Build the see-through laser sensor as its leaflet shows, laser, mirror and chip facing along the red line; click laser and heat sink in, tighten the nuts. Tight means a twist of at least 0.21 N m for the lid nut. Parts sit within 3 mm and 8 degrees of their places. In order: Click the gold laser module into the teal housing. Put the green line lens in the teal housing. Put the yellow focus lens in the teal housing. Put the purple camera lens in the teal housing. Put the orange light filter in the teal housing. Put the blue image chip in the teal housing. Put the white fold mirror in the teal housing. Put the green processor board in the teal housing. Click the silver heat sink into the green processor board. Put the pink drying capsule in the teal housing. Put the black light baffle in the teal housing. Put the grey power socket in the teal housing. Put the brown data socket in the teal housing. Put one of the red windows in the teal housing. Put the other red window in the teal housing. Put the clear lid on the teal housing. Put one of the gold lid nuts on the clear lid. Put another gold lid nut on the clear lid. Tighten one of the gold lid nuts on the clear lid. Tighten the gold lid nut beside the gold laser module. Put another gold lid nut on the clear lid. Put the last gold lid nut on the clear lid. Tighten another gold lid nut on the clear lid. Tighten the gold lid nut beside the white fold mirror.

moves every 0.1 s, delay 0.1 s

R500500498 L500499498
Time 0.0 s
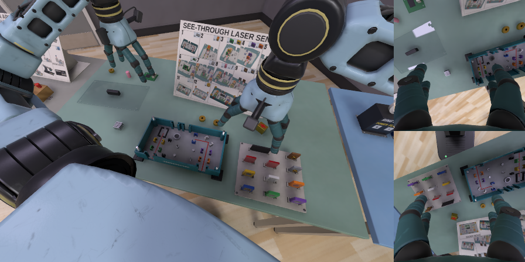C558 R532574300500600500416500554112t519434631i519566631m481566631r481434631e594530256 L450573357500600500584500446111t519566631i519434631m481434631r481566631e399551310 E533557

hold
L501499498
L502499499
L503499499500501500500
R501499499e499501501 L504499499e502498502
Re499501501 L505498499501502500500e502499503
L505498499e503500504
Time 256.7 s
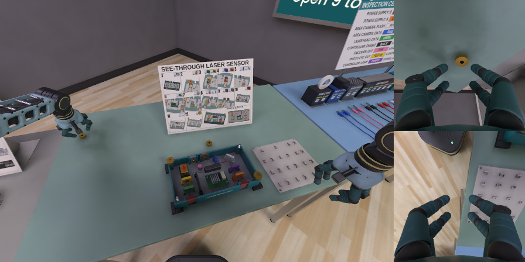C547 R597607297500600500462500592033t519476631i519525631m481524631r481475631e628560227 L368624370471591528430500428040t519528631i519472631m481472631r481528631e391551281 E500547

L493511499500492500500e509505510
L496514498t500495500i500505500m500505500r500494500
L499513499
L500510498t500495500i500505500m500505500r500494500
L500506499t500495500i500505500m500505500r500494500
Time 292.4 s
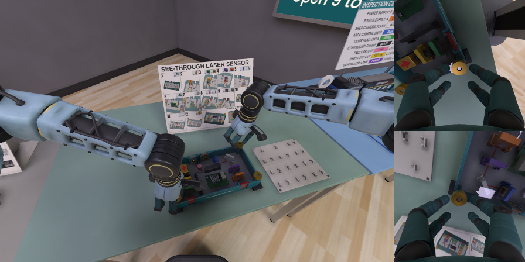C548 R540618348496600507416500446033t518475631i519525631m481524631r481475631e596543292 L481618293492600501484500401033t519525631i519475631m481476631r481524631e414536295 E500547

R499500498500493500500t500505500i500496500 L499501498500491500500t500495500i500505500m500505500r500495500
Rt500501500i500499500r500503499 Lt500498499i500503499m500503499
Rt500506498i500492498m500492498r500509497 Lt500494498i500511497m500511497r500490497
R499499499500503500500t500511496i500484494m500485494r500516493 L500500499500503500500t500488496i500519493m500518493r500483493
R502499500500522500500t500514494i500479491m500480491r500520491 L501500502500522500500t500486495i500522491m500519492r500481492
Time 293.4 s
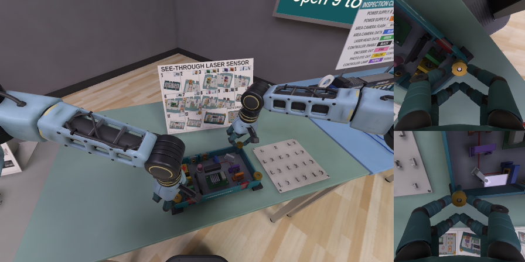C548 R542618348499600509401500483021t518481630i519519630m481506626r481495626e596542292 L482618295493600505447500415021t519519630i519481631m481495626r481506626e414537295 E500547

R509499495500570500500 L509500503500571500500e500500500
R507499493500570500500 L510500501500571500500
R506499491500571500500 L510500499500571500500
R504499490500571500500e496497502 L510500497500571500500e499501500
R502499489500570500500e496497502 L509500495500571500500e500501500
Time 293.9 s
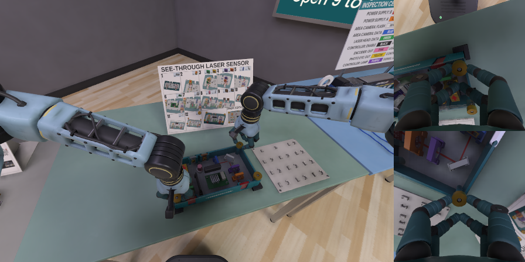C548 R547618347507600505440500580021t518481631i519519630m481507627r481495627e595541292 L486619297501600508400500509021t518519630i519481631m481494627r481506627e414537295 E500547

R501499489500570500500e495495502 L508500493501570500500
R499499489500570500500 L506500492501570500500
R497499489500570500500 L505500490500571500500
R495499490499570500500 L503500489500571500500e499502500
R493499491499571500500 L501500489500571500500e499501500
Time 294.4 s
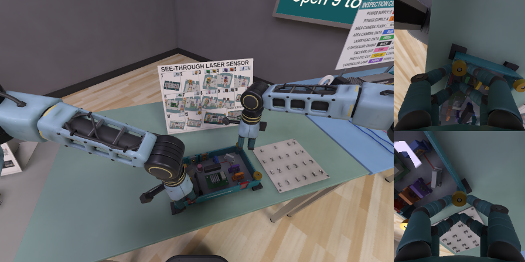C548 R547618342508600497534500594021t518482631i519519630m481507627r481495627e594539292 L489618295507600504454500589021t518519630i519481631m481494627r481506627e414537295 E500547

R491499492500571500500 L499500489500571500500e499501500
R490499494500571500500 L497500489500571500500e498502500
R490499496500570500500 L495499490500571500500e499503500
R490499498500566500500t500511497i500483494m500493497r500507497 L494499491500567500500t501489497i499518494m500507497r500494497e498502500
R492499499500548500500t500504499i500494498m500498499r500502499 L495499493500548500500t500496499i500506498m500502499r500498499
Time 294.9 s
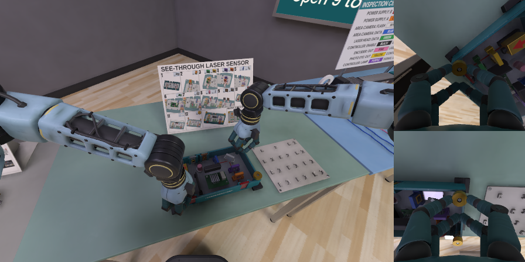C548 R544618340502600492598500522021t518482630i519519631m481507627r481495627e594538292 L489618291507600496550500586021t518519630i519481631m481494627r481506627e414538295 E500547

R496497499500523500500t500499500i500501500m500501500r500499500 L497498496500524500500t500501500i500499500m500499500r500501500
R501493499500488500500t500497500i500503500m500503500r500497500e499496500 L500494499500496500500t499503500i500497500m500497500r500503500
R506489499500460500500t501500500i500501500m500507504r500492504e500495499 L502489502500474500500t500501500i500501500m500492504r500508504
R509488500500441500500t500507499i500491498m500499501r500501501 L503488503500461500500t500494498i500510497m500501501r500499501
R510490501500434500500t500513496i500482494m500489496r500510496 L504491504500456500500t501487497i500519494m500510497r500489497
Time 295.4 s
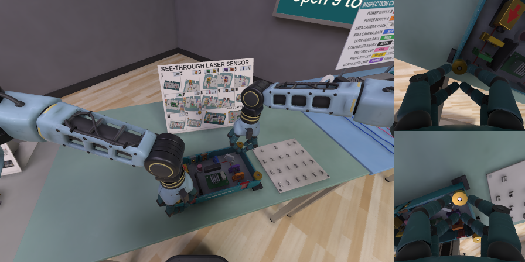C548 R543617339500600492600500499026t518479631i519522631m481510628r481491628e594537292 L489617289505600494574500567026t518521631i519479631m481491628r481510628e413537295 E500547

R509494503500431500500t500515494i500477491m500481491r500518491 L503495505500454500500t500485495i500522491m500518492r500482492
R508497505500431500500t500499502i500501502m500507503r500492503e500503501 L503497506500454499500t500503501i500497501m500494502r500506502e500497499
R506499507500431500500e499502501 L502499506500454499500t500505503i500490505m500491503r500509503e500495499
R505500507500435500500r500491503e499502501 L501499506500457500500
R503500505500453499500t500497501 L500500503500469500500
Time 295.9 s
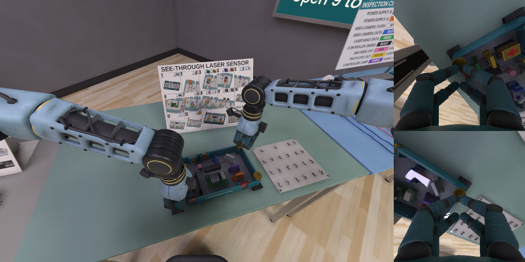C548 R546614341506600494566500575003t518489629i519508628m481509629r481492629e595538292 L490615292508600498525500597004t518513629i519493627m481492629r481508629e413535294 E500547

R501500502500474500500t500499500
Rm500501500 L500500500500493500500
L499499500500498500500
hold
hold
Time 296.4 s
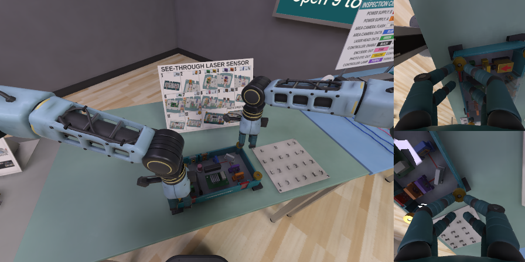C548 R547614343508600498521500598014t518485631i519515631m481515631r481485631e595538292 L490614293509600501491500600014t519515631i519485631m481486631r481514631e413534294 E500547

L500500499
R500499499
R500500499501497500500i500499500 L500502499500498500500i500501500
R501503500501492499500 L500504499500494500500
R501506500500490499500 L500507500500492500500
R500509500 L500509500
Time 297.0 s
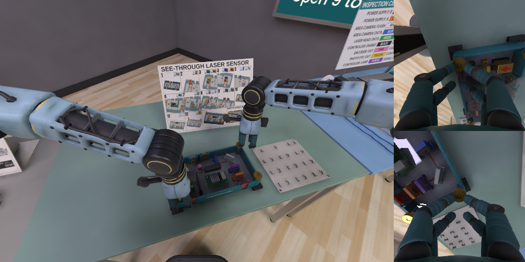C548 R547615343508600499518500598013t518485631i519514631m481515631r481485631e595538292 L490615293509600501489500599013t519515631i519485631m481486631r481514631e413535294 E500547

R500510500500497500500 L500510500
R500512499i500501500 L500513500
R500513498500508500500i500501501 L500515499500507500500t500498500i500502500m500503499r500497499
R499514497499522500500 L500515497500522499500t500494499i500508498m500509497r500491497
R499514495498534499500e496504503 L500515495499534499500t500489496i500515494m500516493r500484493
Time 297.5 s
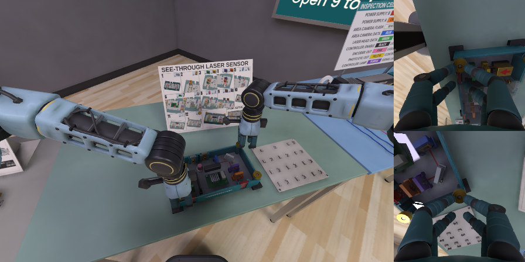C547 R548616345508600500513499599012t518486631i519514630m481515631r481485631e595540294 L490616295508600502485499599012t518515630i519487630m481486631r481514631e414536297 E500547

R498514495498540499500i500502501m500498499r500501499e495502503 L499515494499540499500t500485494i500522490m500520490r500480490
R497513495498540499500t501503499i500497500m500493498r500506498e495501503 L498515495498539499500i500519492m500514493r500486493e499506501
R497513495498537499500t501506498i500492498m500488496r500511496e496503503 L498514495498537498500
R498513497497534499500t501509497i500486496m500485494r500515494e496503503 L498514496498533498500i500520491m500514492r500486492
R498513497497530499500t500509497i500485495m500488494r500512494 L498514497498530498500t500485495i500521491m500515492r500485492
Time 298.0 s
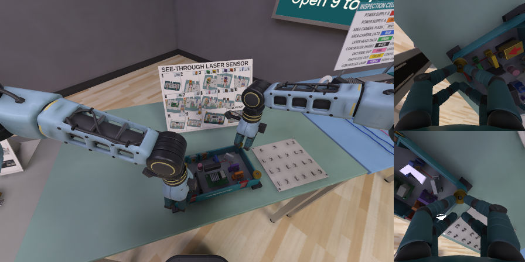C547 R546616343506600497559499580011t518488629i519515629m481509629r481490629e595539294 L490616293506600499533499594010t519514629i519488628m481494628r481506628e415535297 E500547

R499513498497524499500t500507498i500486496m500493496r500508497 L498514498498524498500
Ri500488497m500494497r500506498 Li500522490
Rt501506498i500489497m500495498r500505498
R501512499m500496498r500504498
Rt501505499i500491498r500503498 L500514501497502499500
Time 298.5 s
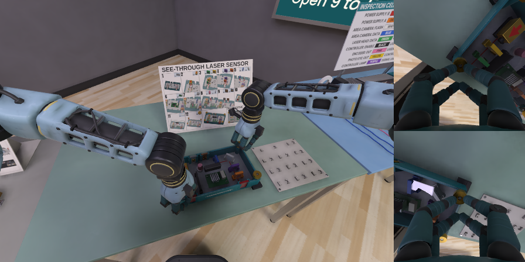C547 R546617343504600496580499560010t517488629i519515629m481506628r481494628e595539294 L490616292506600498559498581010t520514629i519488629m481495628r481505628e415536297 E500547

Rm500497498
hold
L499513501497501498500
R502507500497496498500i500489497m500495498r500504498 L500509502497496498500
R503502500497490498500t501505498 L500504502497491498500i500521491m500514492r500486492
